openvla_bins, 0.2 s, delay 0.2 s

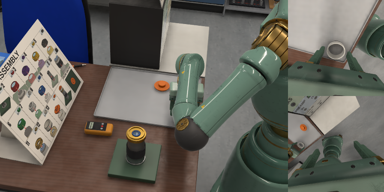R 312 -409 1480, -3 74 67, 54 -55 63, 110. L 139 58 1418, -3 74 67, 100 6 -2, 70. Base. Camera 1032, 3 -74 -67

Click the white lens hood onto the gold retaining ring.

128 128 128 128 128 128 255 128 129 130 128 128 128 163 128 128 128
